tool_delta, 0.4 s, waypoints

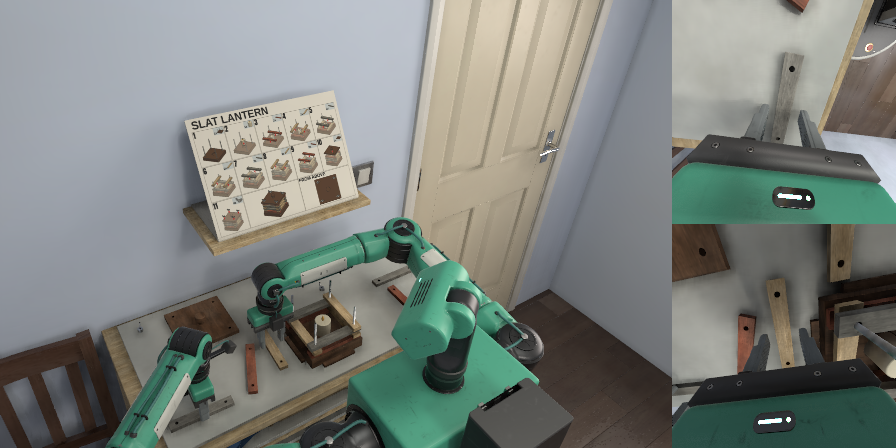R -129 1093 995, 0 100 0, 84 0 54, 44. L -274 1094 782, 0 100 0, 51 0 -86, 44. Base. Camera 1139, 2 58 82, 100 -4 0

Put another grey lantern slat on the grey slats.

R500500521500500505500 L500500500 B500500500
